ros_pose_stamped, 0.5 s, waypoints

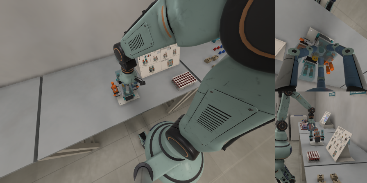R 328 101 187, -1 4 -100, 1 100 4, 33, tips 0 -22 144, 23 12 145, -22 12 145. Base. Camera 32 182 665, 45 -21 -87, -42 -91 0
pose: {position: {x: 0.3278, y: 0.1014, z: 0.1869}, orientation: {x: -0.007, y: -1.000, z: -0.019, w: 0.005}}
gripper: {position: 0.0327}
thumb: {thumb_x: 0.0000, thumb_y: -0.0216, thumb_z: 0.1441}
index: {index_x: 0.0228, index_y: 0.0124, index_z: 0.1452}
middle: {middle_x: -0.0222, middle_y: 0.0124, middle_z: 0.1453}
base: {forward: 0.0000, left: 0.0000, turn_left: 0.000}

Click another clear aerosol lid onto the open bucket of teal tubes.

pose: {position: {x: 0.3282, y: 0.1014, z: 0.1741}, orientation: {x: -0.007, y: -1.000, z: -0.019, w: 0.005}}
gripper: {position: 0.0178}
thumb: {thumb_x: 0.0000, thumb_y: -0.0005, thumb_z: 0.1331}
index: {index_x: -0.0142, index_y: -0.0036, index_z: 0.1192}
middle: {middle_x: 0.0147, middle_y: -0.0037, middle_z: 0.1193}
base: {forward: -0.0001, left: 0.0000, turn_left: 0.000}
